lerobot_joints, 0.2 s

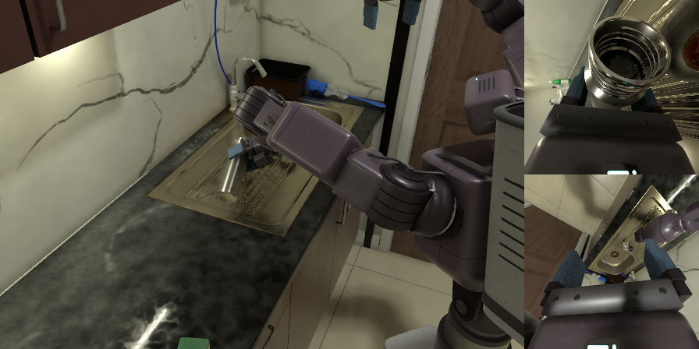R joints 133 34 -58 78 -56 115 -92, 454 72 593, 0 0 -100, 0 100 0, 94. L joints 102 49 -119 84 -123 93 61, 720 362 120, 26 86 -44, 9 -48 -87, 64. Torso joints 222. Camera -464 730 893, 78 -30 -55, -35 -94 1
{"right_j1.pos": 133.2, "right_j2.pos": 33.6, "right_j3.pos": -58.0, "right_j4.pos": 78.1, "right_j5.pos": -56.2, "right_j6.pos": 115.2, "right_j7.pos": -92.1, "right_grip.pos": 100, "left_j1.pos": 102.1, "left_j2.pos": 48.8, "left_j3.pos": -118.8, "left_j4.pos": 83.5, "left_j5.pos": -123.2, "left_j6.pos": 92.7, "left_j7.pos": 60.6, "left_grip.pos": 68, "t1.pos": 221.5}

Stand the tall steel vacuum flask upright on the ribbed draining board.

{"right_j1.pos": 133.2, "right_j2.pos": 33.5, "right_j3.pos": -58.0, "right_j4.pos": 78.2, "right_j5.pos": -56.2, "right_j6.pos": 115.1, "right_j7.pos": -92.1, "right_grip.pos": 100, "left_j1.pos": 102.3, "left_j2.pos": 51.2, "left_j3.pos": -117.8, "left_j4.pos": 86.7, "left_j5.pos": -125.2, "left_j6.pos": 91.1, "left_j7.pos": 66.0, "left_grip.pos": 57, "t1.pos": 221.8}
